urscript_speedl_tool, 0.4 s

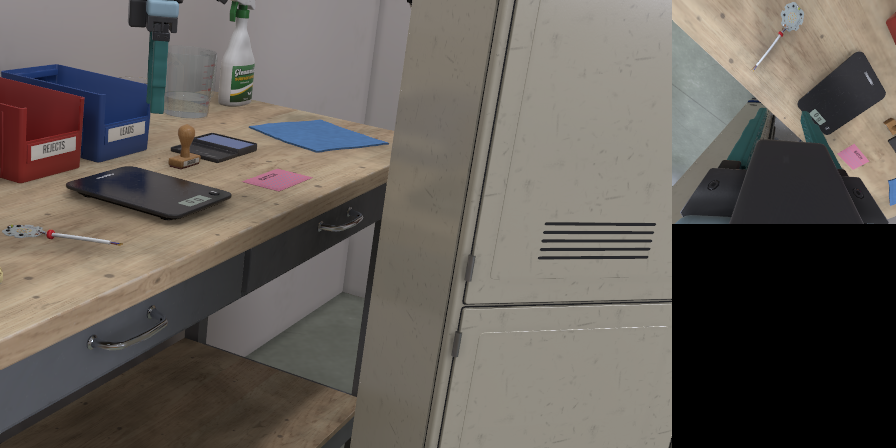R -217 276 1295, 0 100 0, -26 0 97, 50. Camera 475, 4 31 95, 99 -12 0

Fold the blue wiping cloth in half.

speedl(in_tool([-0.100, 0.199, 0.000, 0.01, 0.01, 0.36]), a=5)
rq_move(171)
